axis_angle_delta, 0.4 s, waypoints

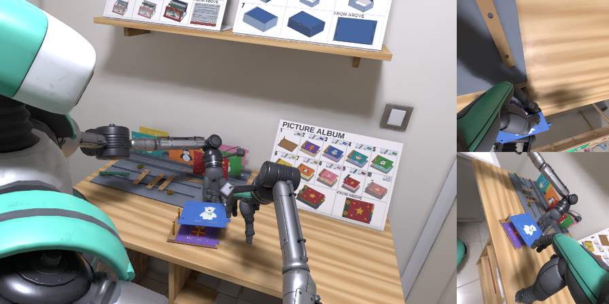R 447 16 167, -1 -2 -100, 13 99 -2, 86, tips 16 -4 124, 24 97 126, 6 97 125, -10 41 66, -21 39 60. L 518 200 78, -29 -95 -9, -1 -10 100, 0, tips 15 -40 124, 23 -51 126, 6 -53 125, -10 -43 56, -22 -42 51. Base. Camera 74 -478 679, 49 75 -45, 86 -51 8

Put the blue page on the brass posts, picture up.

right position: 0.0 0.1 0.0; rotation: 0.57 0.20 -0.80 0.3; gripper: 8.5; thumb: 0.0 0.0 0.0; index: 0.0 0.0 0.0; middle: 0.0 0.0 0.0; ring: 0.0 0.0 -0.1; little: 0.1 0.0 0.0
left position: -1.4 0.9 -0.5; rotation: 0.92 -0.32 0.24 0.1; thumb: 0.2 -1.6 -0.7; index: -0.2 0.9 -0.3; middle: -0.1 0.8 -0.4; ring: 0.0 0.0 0.0; little: 0.0 0.0 0.0
base: 0.0 0.0 0.0
